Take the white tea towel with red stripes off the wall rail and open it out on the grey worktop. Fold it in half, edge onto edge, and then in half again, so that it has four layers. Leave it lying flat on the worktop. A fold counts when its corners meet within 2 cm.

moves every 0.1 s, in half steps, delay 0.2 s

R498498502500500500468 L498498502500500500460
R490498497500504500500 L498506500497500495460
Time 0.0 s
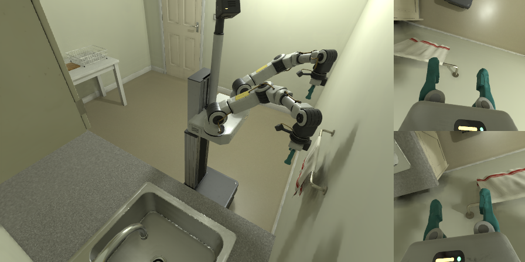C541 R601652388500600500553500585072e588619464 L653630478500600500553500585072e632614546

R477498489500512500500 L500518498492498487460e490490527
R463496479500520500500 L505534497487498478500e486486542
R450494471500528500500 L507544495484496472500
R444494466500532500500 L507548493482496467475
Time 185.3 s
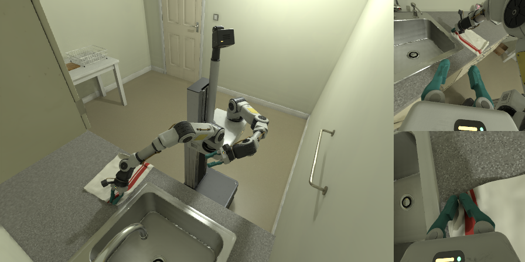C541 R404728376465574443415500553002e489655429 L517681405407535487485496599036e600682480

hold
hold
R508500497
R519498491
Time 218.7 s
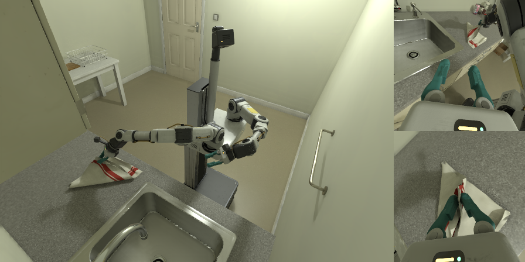C541 R377705428430565472462500593003e489655428 L517681405407535487485496599036e600682480

R536478578497506504500e518464517
R534488563498506502500
R528496546500506502500
R517500527
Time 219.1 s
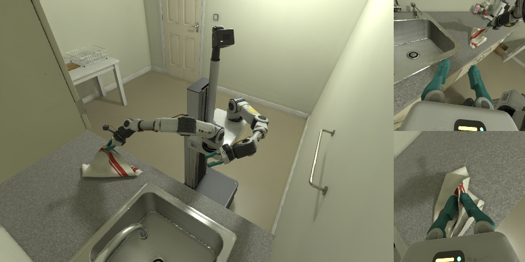C541 R383700443427563474466500594003e493647433 L517681405407535487485496599036e600682480

hold
hold
hold
hold
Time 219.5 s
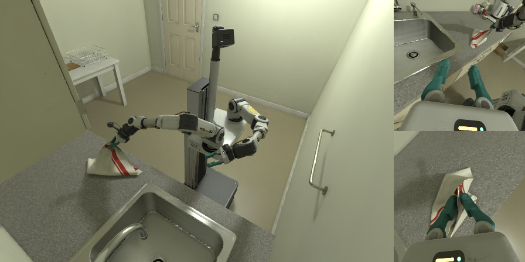C541 R385700446426563475468499595003e494646433 L517681405407535487485496599036e600682480

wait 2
R504496501
hold
R504498501
hold
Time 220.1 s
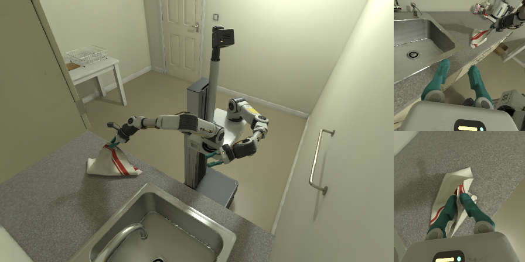C541 R385700446426563475468499595003e494645433 L517681405407535487485496599036e600682480

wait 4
R536496499500502502500
R569496495497506504500
R587496486497508506500
R579498481499506504500e573466498
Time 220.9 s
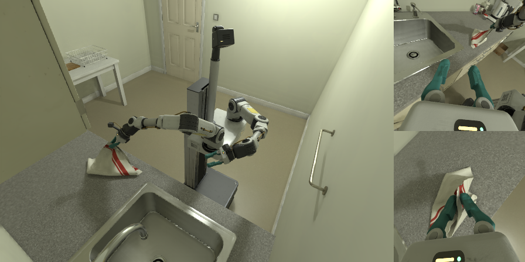C541 R389700445425562476469499595003e500641433 L517681405407535487485496599036e600682480

R551500485500504502500
hold
R502500500
hold
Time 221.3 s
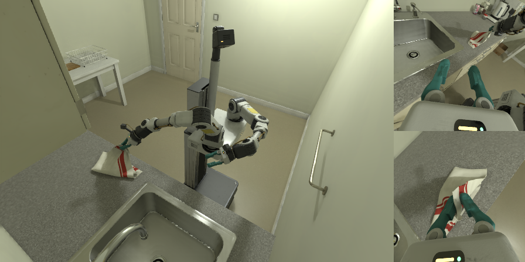C541 R402700442423559478472500596003e510636433 L517681405407535487485496599036e600682480

hold
hold
hold
hold
R507500481500502500500
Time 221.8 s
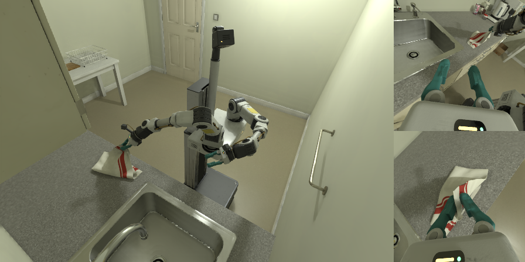C541 R402700442423560478472500596003e510636433 L517681405407535487485496599036e600682480

R510502459500504502500
R507506436499506504500
R500510423499508506500
R489510418499508506500
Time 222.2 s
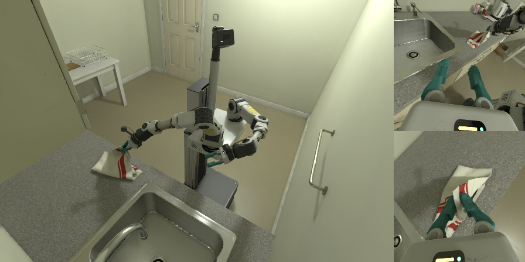C541 R403701435422559480475500597003e513637431 L517681405407535487485496599036e600682480

R481510421499508506500
R478506438497506506500
R482504455497506504500
R489500478
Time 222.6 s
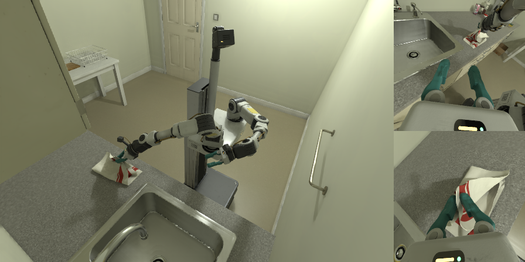C541 R399703419419556484480499598003e513642425 L517681405407535487485496599036e600682480

hold
hold
hold
hold
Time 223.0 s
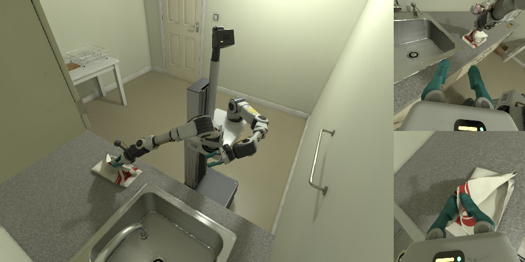C541 R398704416418555485482500598003e512642424 L517681405407535487485496599036e600682480

hold
hold
hold
hold
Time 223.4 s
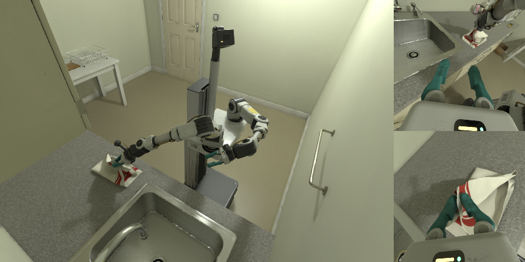C541 R398704416418555485482500598003e512643424 L517681405407535487485496599036e600682480

hold
R481498491
R458498482500498500500e462516501
R435498473e444530496
R424500463500496498500e440552484
